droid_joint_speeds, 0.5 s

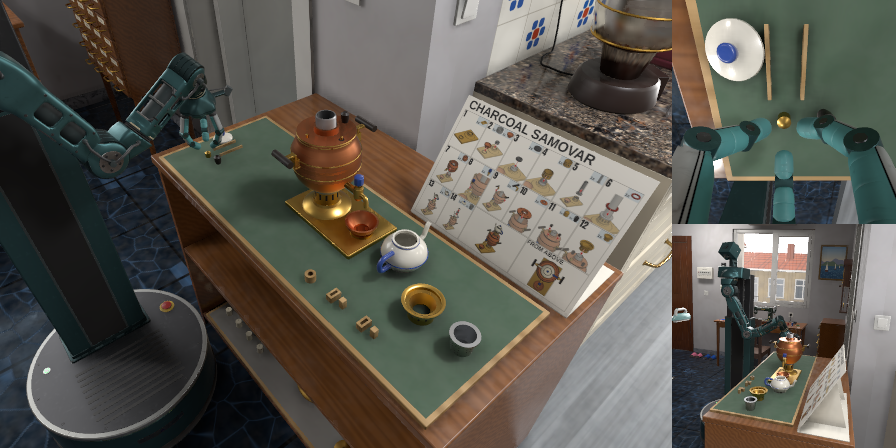R joints -95 20 103 32 -96 136, -17 421 62, 0 0 -100, 87 -50 0, 29, tips 0 -23 152, 20 11 153, -20 12 152. Torso joints 633. Base. Camera 1083 -24 778, -57 47 -67, 64 77 0

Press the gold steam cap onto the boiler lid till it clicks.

[0.00, -0.05, -0.10, -0.01, 0.13, -0.08, 0.80, 0.000, 0.000, 0.000, 0.000, 0.000, 0.000, 0.000, 0.000, 0.000, 0.000, 0.000, 0.000, 0.000]
